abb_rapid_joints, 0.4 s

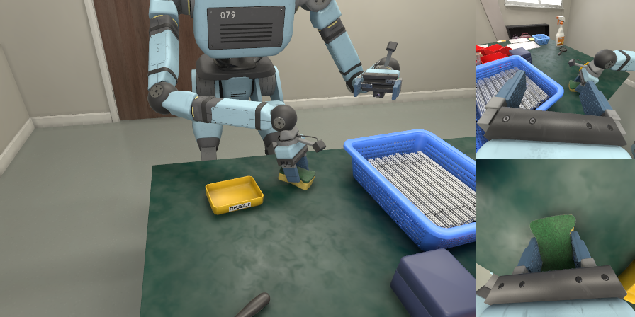R joints 53 7 -67 74 -135 73 12, 663 59 25, 26 26 -93, 72 -69 0, 49. L joints 6 33 -2 119 72 -38 144, 582 295 234, 77 -63 -7, -64 -76 -13, 94. Torso joints 256. Camera 1394 -244 604, -81 14 -57, 16 99 1
T_ROB_R: MoveAbsJ [53.4,6.7,-66.7,73.6,-134.6,73.1,12.1], vmax, fine, tool0;
T_ROB_R: g_MoveTo 49.3;
T_ROB_L: MoveAbsJ [6.5,33.2,-2.2,119.4,71.5,-38.1,144.1], vmax, fine, tool0;
T_ROB_L: g_MoveTo 94.0;
Set_torso [255.7];

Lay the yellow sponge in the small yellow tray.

T_ROB_R: MoveAbsJ [53.7,3.9,-67.5,71.4,-135.3,72.7,13.1], vmax, fine, tool0;
T_ROB_R: g_MoveTo 47.1;
T_ROB_L: MoveAbsJ [6.5,33.2,-2.2,119.3,71.7,-38.1,144.1], vmax, fine, tool0;
